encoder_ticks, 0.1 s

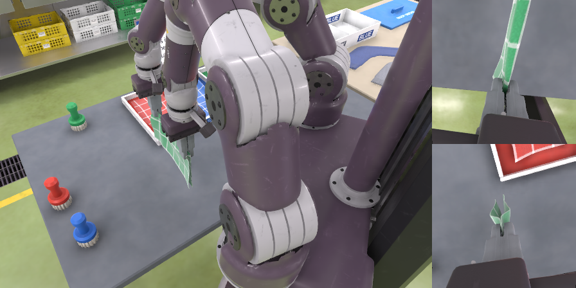R joints -3 33 20 91 0 35 37, 481 -167 176, 0 0 -100, -58 -82 0, 3. L joints -43 22 28 102 0 27 8, 324 -55 177, 0 0 -100, -57 -82 0, 7. Torso joints 780. Base. Camera 30 434 758, 29 -66 -70, -91 -40 1
2017,2428,2278,3087,2053,2446,2474,3,1557,2297,2371,3213,2049,2357,2140,7,780,0,0,2048

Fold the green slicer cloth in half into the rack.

2018,2428,2278,3088,2054,2446,2473,4,1557,2297,2371,3212,2047,2358,2142,5,780,-1,-51,2028
